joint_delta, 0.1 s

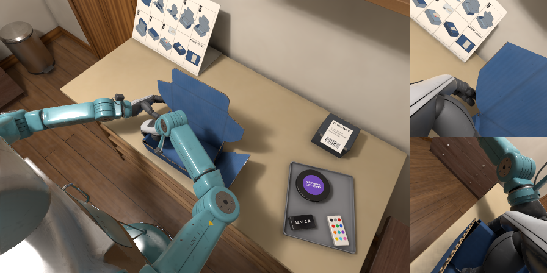R joints 67 3 -76 76 74 -60 -29, 437 124 25, 0 0 -100, -6 100 0, 34, tips 15 18 124, 21 67 124, 4 67 124. L joints 26 46 -41 107 29 -21 116, 542 139 84, 31 -93 -21, -88 -36 30, 83, tips 15 2 124, 21 -96 126, 4 -96 125. Torso joints 291. Base. Camera 207 -287 833, 39 29 -87, 61 -79 1

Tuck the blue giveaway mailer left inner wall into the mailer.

R497499499497499503498490t500507499i500496500m500497500 L500499500499500501499501t500500500i500500500m500500500 B500500500
